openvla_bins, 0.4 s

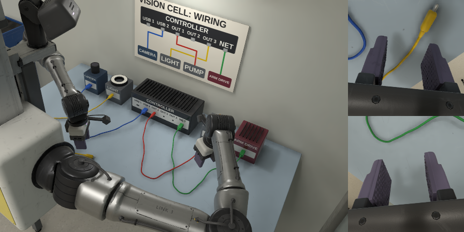R 106 142 1098, -17 64 75, 86 -27 43, 45. L -348 95 1247, -2 76 65, -1 65 -76, 45. Base. Camera 968, 8 -76 -65

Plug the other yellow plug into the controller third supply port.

128 128 128 128 128 128 122 125 143 123 128 137 136 123 128 128 128
